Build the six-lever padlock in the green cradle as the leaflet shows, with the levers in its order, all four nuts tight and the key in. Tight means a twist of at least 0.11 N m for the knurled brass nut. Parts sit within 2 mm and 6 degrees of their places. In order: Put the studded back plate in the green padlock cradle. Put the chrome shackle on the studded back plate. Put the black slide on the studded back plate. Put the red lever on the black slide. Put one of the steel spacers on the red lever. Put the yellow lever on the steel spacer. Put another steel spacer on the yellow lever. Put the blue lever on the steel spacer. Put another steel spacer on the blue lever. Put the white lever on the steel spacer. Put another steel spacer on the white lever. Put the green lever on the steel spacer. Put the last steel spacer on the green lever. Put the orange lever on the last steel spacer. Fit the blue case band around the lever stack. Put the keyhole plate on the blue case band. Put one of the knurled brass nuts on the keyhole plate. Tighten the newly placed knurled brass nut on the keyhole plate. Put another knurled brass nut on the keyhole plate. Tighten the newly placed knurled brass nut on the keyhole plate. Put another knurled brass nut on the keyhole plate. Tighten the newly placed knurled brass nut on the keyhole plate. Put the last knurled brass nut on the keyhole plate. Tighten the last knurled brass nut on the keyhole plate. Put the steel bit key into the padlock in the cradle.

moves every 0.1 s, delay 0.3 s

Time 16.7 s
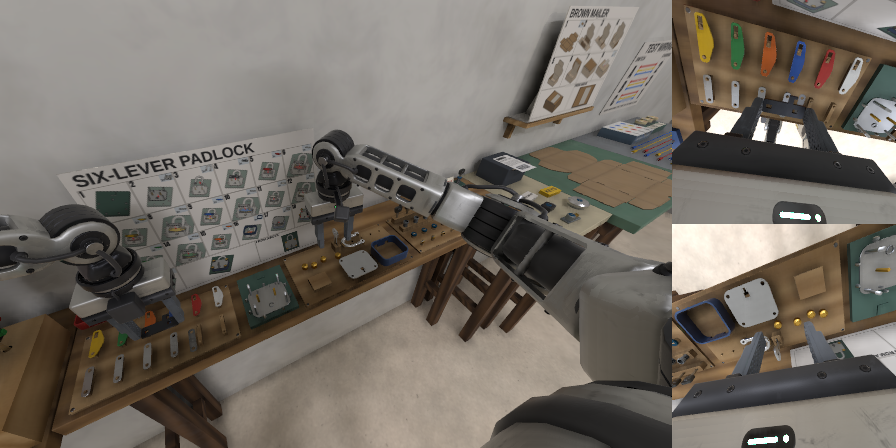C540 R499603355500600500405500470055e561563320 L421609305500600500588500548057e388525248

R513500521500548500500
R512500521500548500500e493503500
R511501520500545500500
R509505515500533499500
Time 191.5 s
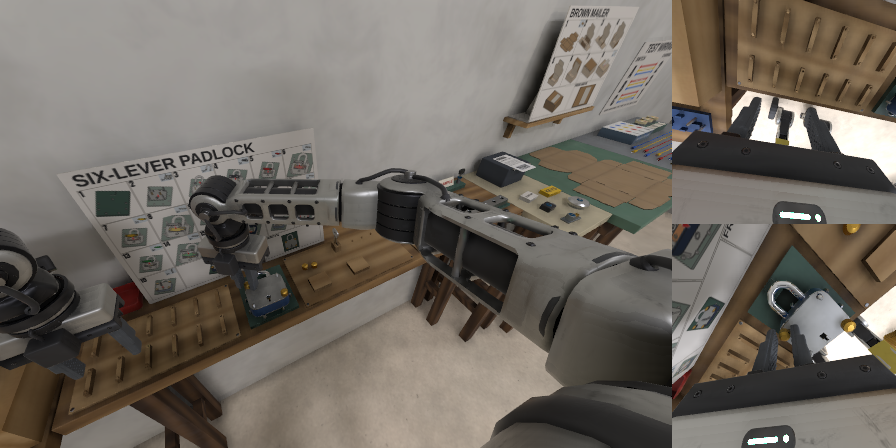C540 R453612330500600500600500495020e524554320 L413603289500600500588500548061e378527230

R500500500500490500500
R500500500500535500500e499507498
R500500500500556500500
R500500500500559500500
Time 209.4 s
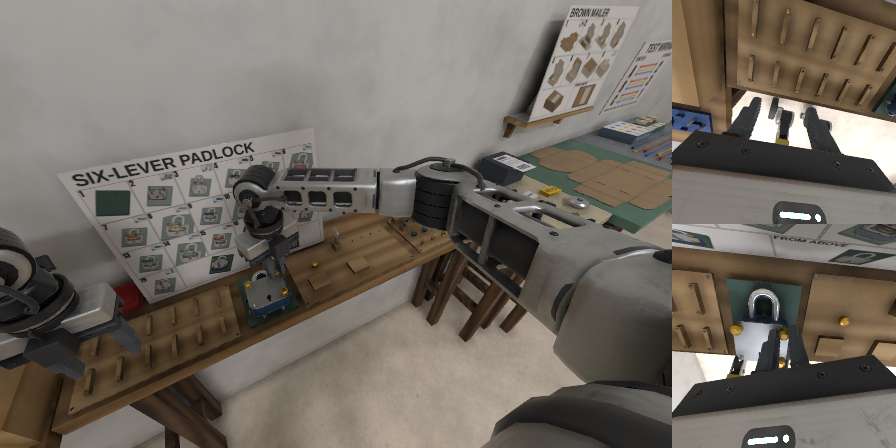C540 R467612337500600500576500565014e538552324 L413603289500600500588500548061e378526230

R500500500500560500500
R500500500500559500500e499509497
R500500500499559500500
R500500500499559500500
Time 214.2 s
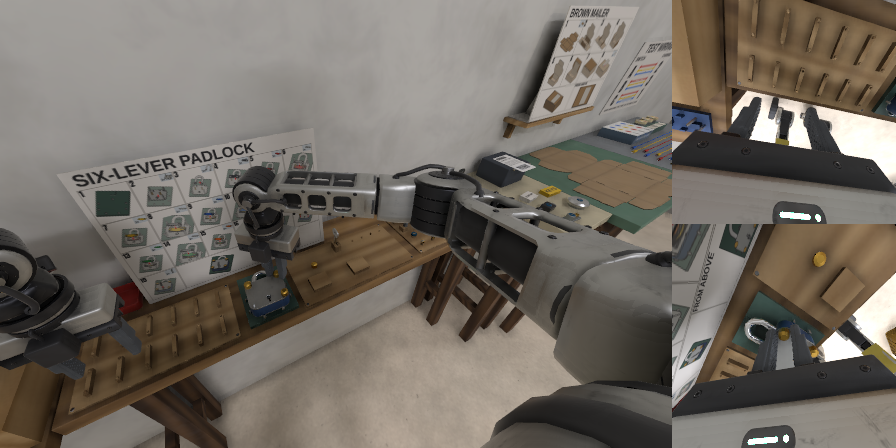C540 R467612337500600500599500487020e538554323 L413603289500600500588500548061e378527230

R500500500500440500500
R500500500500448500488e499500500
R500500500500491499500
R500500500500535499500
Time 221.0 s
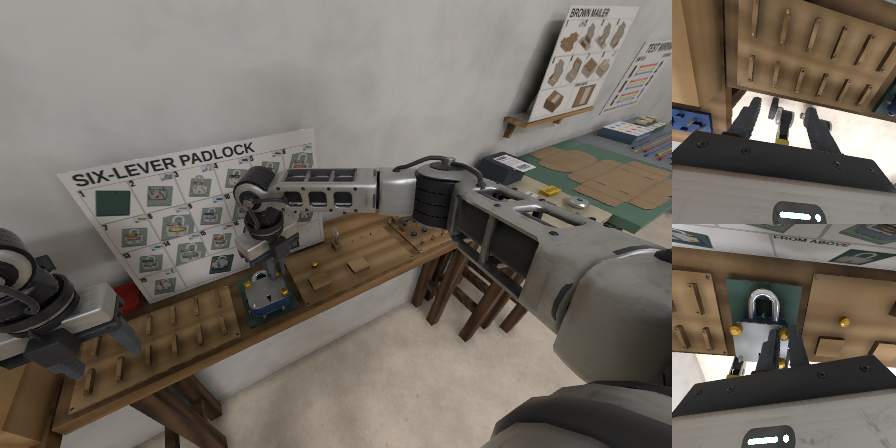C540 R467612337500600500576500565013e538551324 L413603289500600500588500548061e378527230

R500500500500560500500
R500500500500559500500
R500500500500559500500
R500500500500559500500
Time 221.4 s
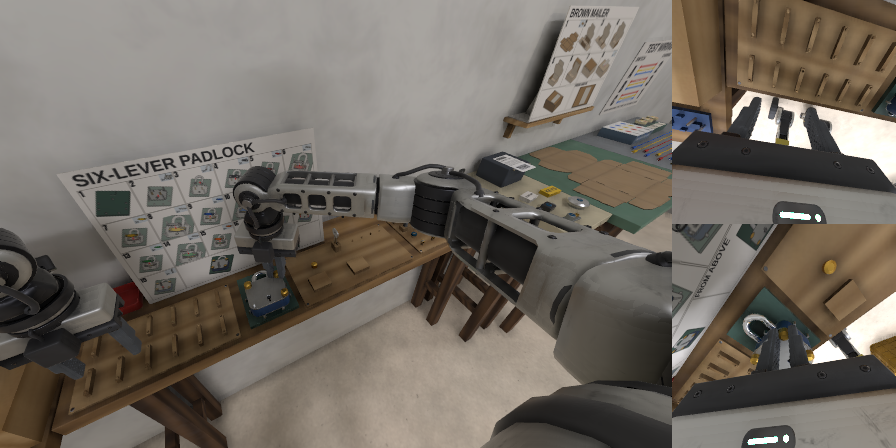C540 R467612337500600500598500481013e538554323 L413603289500600500588500548061e378527230

R500500500500559500500
R500500500500560500500
R500500500500560500500
R500500500500551500514
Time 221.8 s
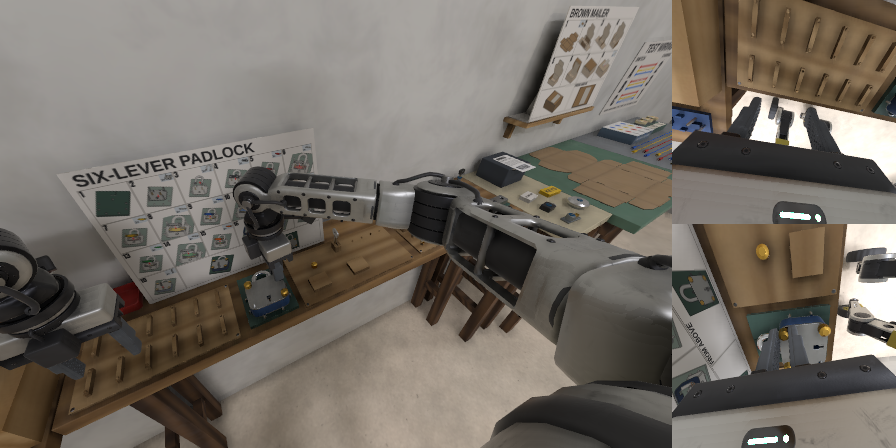C540 R467612337500600500547500412013e538557322 L413603289500600500588500548061e378527230

R500500500500509500506
R500500500500465500500
R500500500500445500500
R500500500500441500500
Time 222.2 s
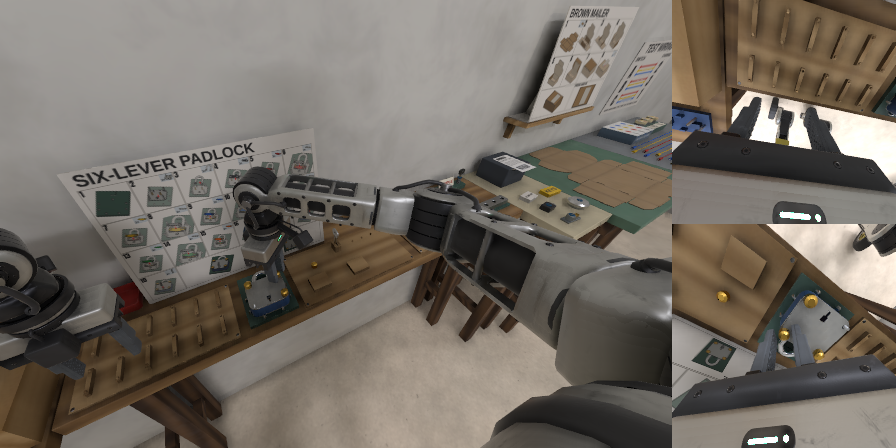C540 R467612337500600500473500404027e537560321 L413603289500600500588500548061e378527230

R500500500500440500500
R500500500500440500500e501497501
R500500500500441500500
R500500500500441500500
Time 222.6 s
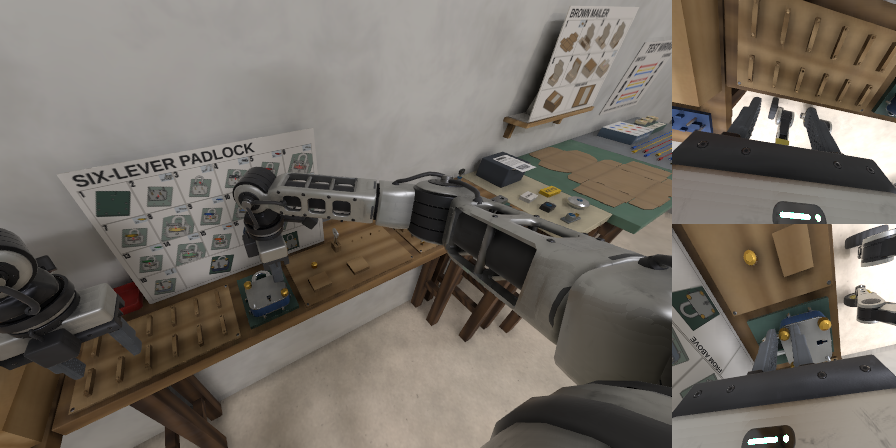C540 R467612337500600500551500414019e538557322 L413603289500600500588500548061e378527230

R500499501500441500500
R500500500500441500500
R500500500500441500500
R500500500500444500500
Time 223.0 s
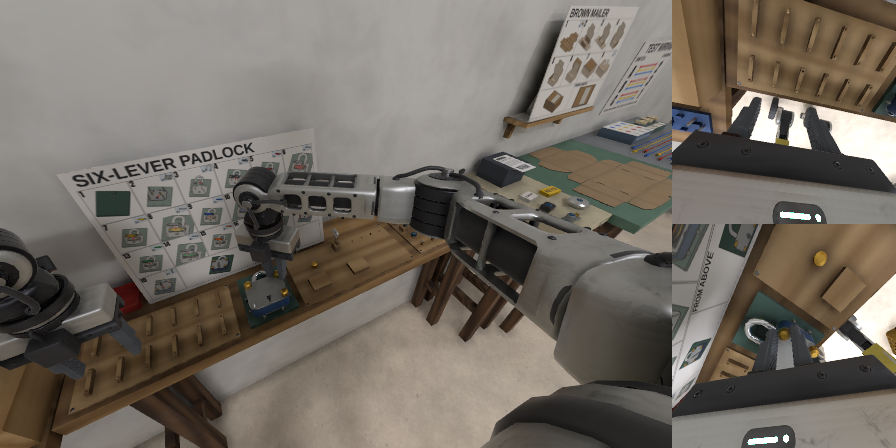C540 R467612337500600500599500487019e538555323 L413603289500600500588500548061e378527230

R500500500500465500500
hold
hold
R500500500500500500500
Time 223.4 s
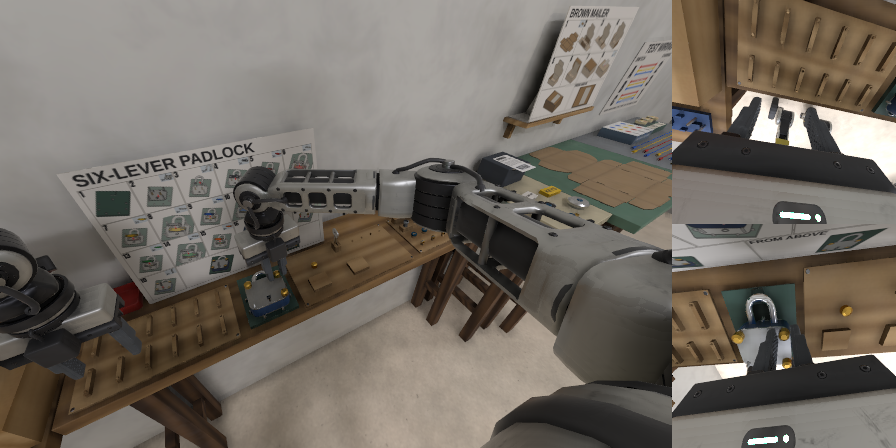C540 R467612337500600500577500564019e538552324 L413603289500600500588500548061e378527230

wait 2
R500500500500525500488
R500500500500550500500
R500500500500559500500
R500500500500559500500
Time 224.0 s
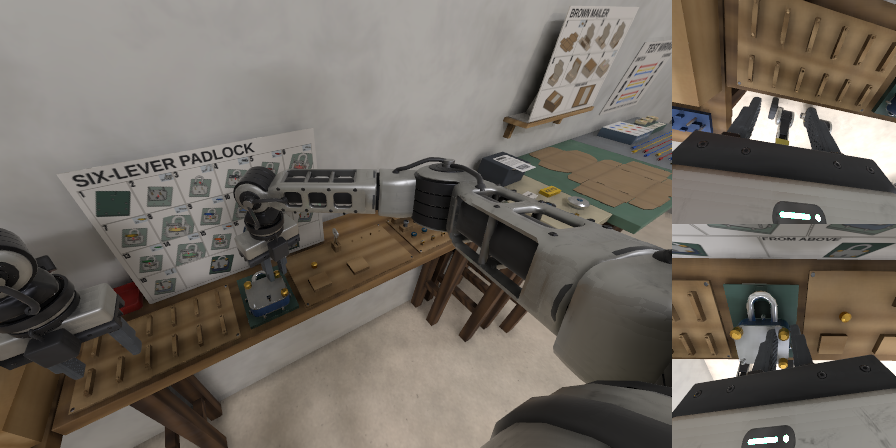C540 R467612337500600500577500563019e538552324 L413603289500600500588500548061e378527230

R500500500500559500500
R500500500500559500500
R500500500499560500500e499510497
R500500500500560500500
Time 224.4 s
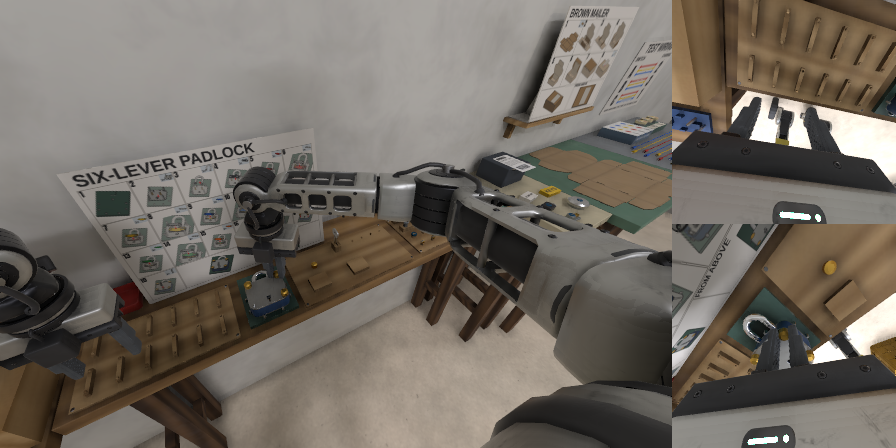C540 R467612337500600500598500481014e538554323 L413603289500600500588500548061e378527230

R500500500500559500500
R500500500500559500500
R500500500500559500500
R500500500500551500514
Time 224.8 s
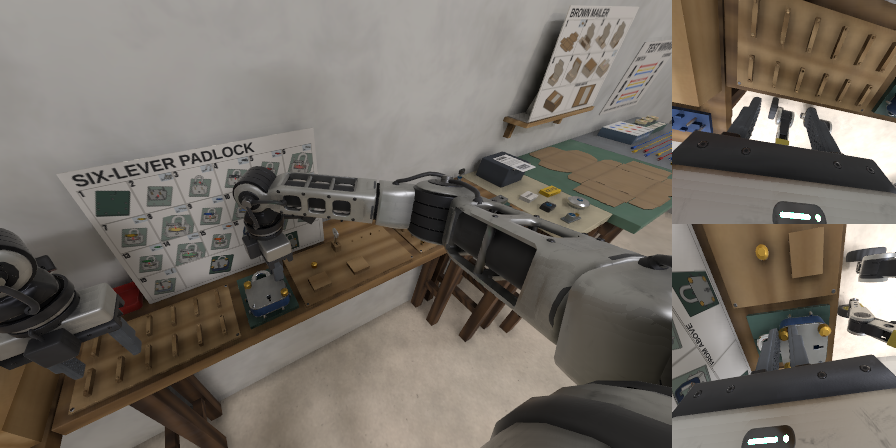C540 R467612337500600500546500411014e538557322 L413603289500600500588500548061e378527230

R500500500500510500506
R500500500500465500500
R500500500500444500500
R500500500500441500500
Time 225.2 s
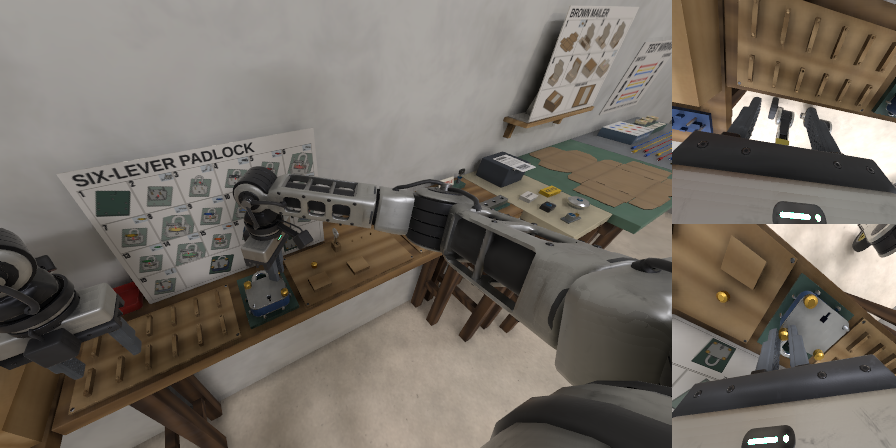C540 R467612337500600500473500404023e537560321 L413603289500600500588500548061e378527230

R500500501500441500500
R500500500500441500500
R500500500500441500500
R500500500500440500500e500497501
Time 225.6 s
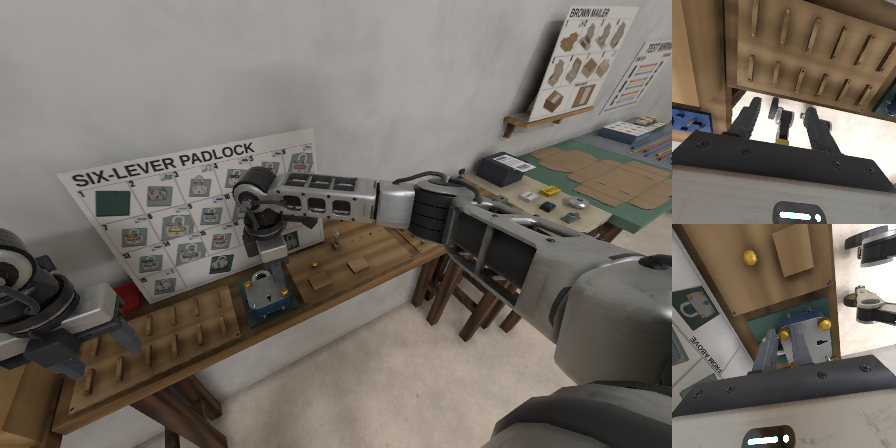C540 R467612337500600500551500414020e538557322 L413603289500600500588500548061e378527230

R500500500500440500500
R500500500500441500500
R500499500500441500500
R500500500500449500481
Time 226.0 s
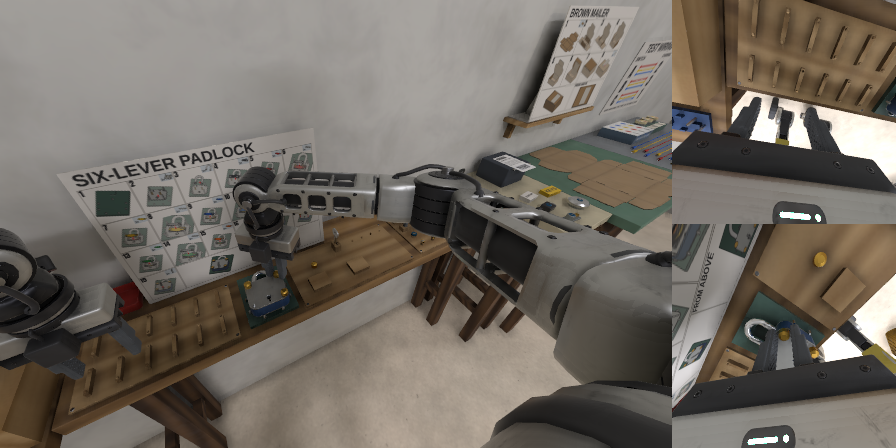C540 R467612337500600500599500487020e538554323 L413603289500600500588500548061e378527230

R500500500500490500500
R500500500500535499500
R500500500500556500500
R500500500500560500500
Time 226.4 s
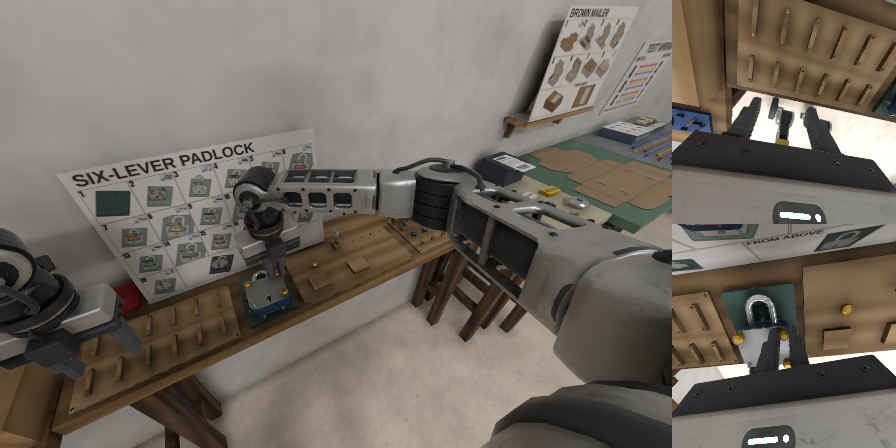C540 R467612337500600500581500558014e538552324 L413603289500600500588500548061e378527230

R500500500500560500500
R500500500500560500500
R500500500500560501500e500510497
R500500500500560501500
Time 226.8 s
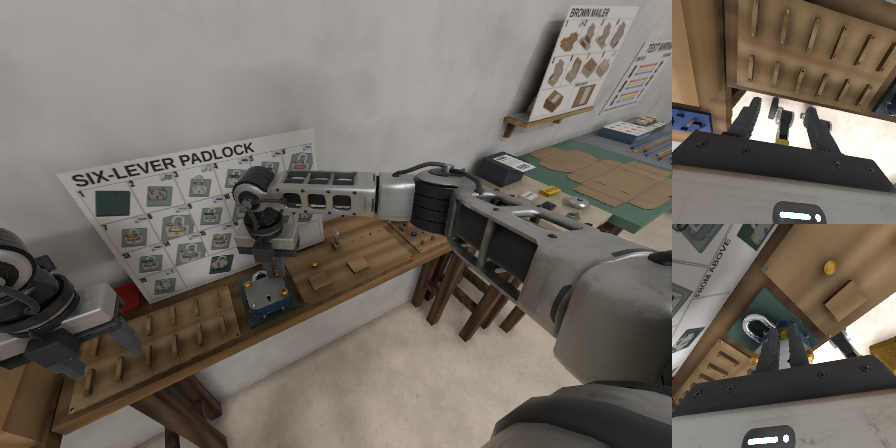C540 R467612337500600500598500481014e538553323 L413603289500600500588500548061e378527230

R500501500500560500500
R500501500500560500500
R500501500500560500500
R500500500500555500500
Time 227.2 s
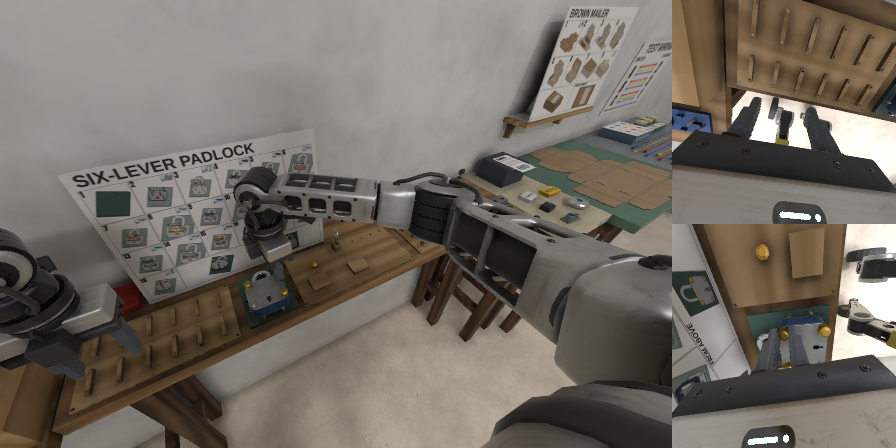C540 R467612337500600500547500412014e538557322 L413603289500600500588500548061e378527230

R500500500500535500500
hold
hold
hold
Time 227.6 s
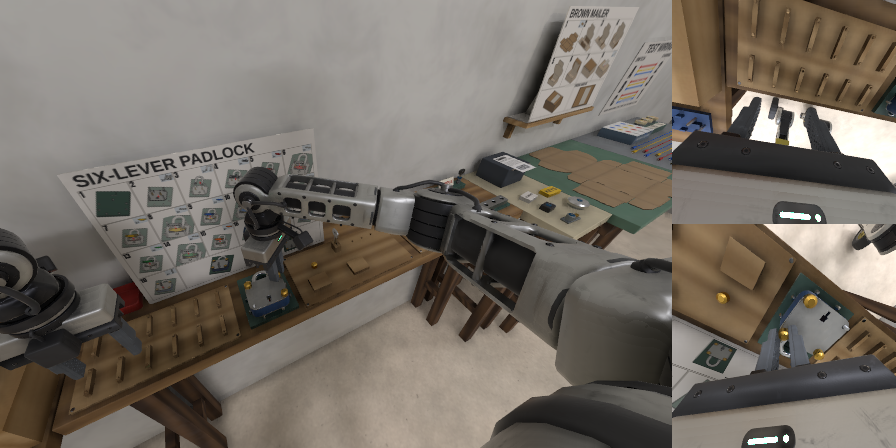C540 R467612337500600500467500406014e538560321 L413604289500600500588500548061e378527230

R500500501500501500515
R500500501500501500506
hold
hold
hold
